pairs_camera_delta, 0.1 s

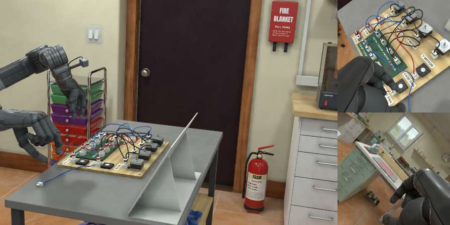R -262 90 990, 50 86 15, 86 -50 2, 10, tips 15 29 124, 15 65 125, 6 43 74, -10 40 66, -21 39 59. L -322 12 1594, 5 100 -8, -35 -5 -93, 14, tips 15 -27 124, 15 -67 125, 6 -43 74, -10 -40 66, -21 -39 59. Base. Camera 1498, 5 -97 -25

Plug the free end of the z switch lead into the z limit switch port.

R: position x=+0 y=+0 z=+0 thumb thumb_x=+0 thumb_y=+0 thumb_z=+0 index index_x=+0 index_y=+0 index_z=+0 middle middle_x=+0 middle_y=+0 middle_z=+0 ring ring_x=+0 ring_y=+0 ring_z=+0 little little_x=+0 little_y=+0 little_z=+0 | L: position x=-23 y=+17 z=-26 rotation rx=-5.4 ry=-16.2 rz=+8.1 thumb thumb_x=+1 thumb_y=-1 thumb_z=+0 index index_x=+0 index_y=+0 index_z=+0 middle middle_x=+0 middle_y=+0 middle_z=+0 ring ring_x=+0 ring_y=+0 ring_z=+0 little little_x=+0 little_y=+0 little_z=+0 | base forward=+0 left=+0 turn_left=+0.0
